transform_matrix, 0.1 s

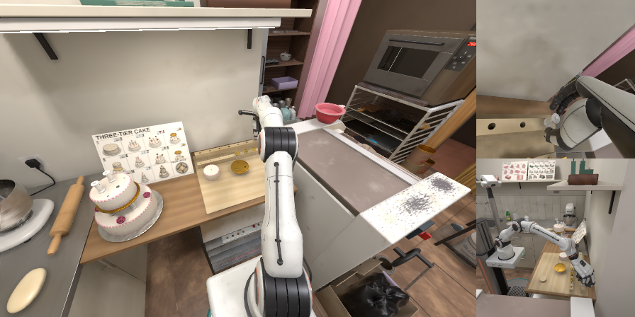R 828 -305 1011, -1 1 -100, 87 -50 -1, 43, tips 21 34 177, 34 99 177, 9 99 178, -14 57 94, -30 55 85. Base. Camera 22 125 1599, 70 -26 -66, -35 -94 0
matrix: 0.497 0.868 -0.006 0.828 0.868 -0.497 0.006 -0.305 0.003 -0.008 -1.000 1.011; gripper: 0.043; thumb: 0.021 0.034 0.177; index: 0.034 0.099 0.177; middle: 0.009 0.099 0.178; ring: -0.014 0.057 0.094; little: -0.030 0.055 0.085
base: 0.000 0.000 0.000

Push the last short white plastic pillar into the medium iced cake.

matrix: 0.497 0.868 0.002 0.828 0.868 -0.497 0.002 -0.305 0.003 0.001 -1.000 1.006; gripper: 0.044; middle: 0.009 0.098 0.178
